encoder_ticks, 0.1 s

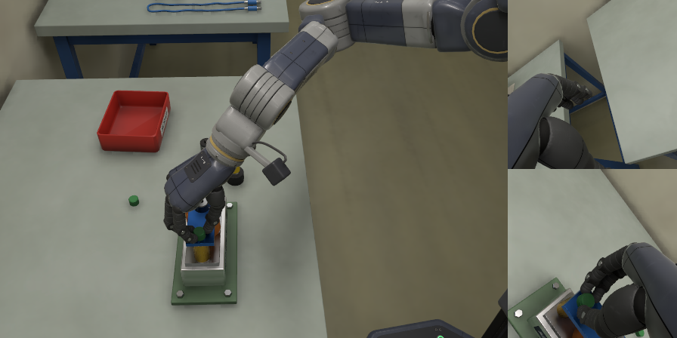R joints 44 69 -86 98 46 -67 40, 542 -129 140, 1 0 -100, 97 26 1, 10, tips 15 34 124, 23 60 125, 6 58 124, -10 43 56, -22 42 51. L joints 69 61 -48 123 59 -107 26, 412 303 276, 0 0 -100, -100 0 0, 96, tips 15 12 123, 21 -106 124, 4 -106 125, -13 -107 122, -28 -104 102. Torso joints 611. Base. Camera 540 358 760, -12 -69 -71, -98 18 -1
2552,2834,1074,3168,2577,1282,2508,10,15,34,124,23,60,125,6,58,124,-10,43,56,-22,42,51,2834,2744,1503,3445,2719,830,2339,96,15,12,123,21,-106,124,4,-106,125,-13,-107,122,-28,-104,102,611,0,0,2048

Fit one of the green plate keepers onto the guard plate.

2552,2835,1074,3168,2580,1279,2507,0,17,50,118,22,53,122,6,51,121,-11,44,55,-22,42,50,2833,2745,1503,3443,2719,830,2339,96,15,12,123,21,-106,124,4,-106,125,-13,-107,122,-28,-104,102,611,0,0,2048
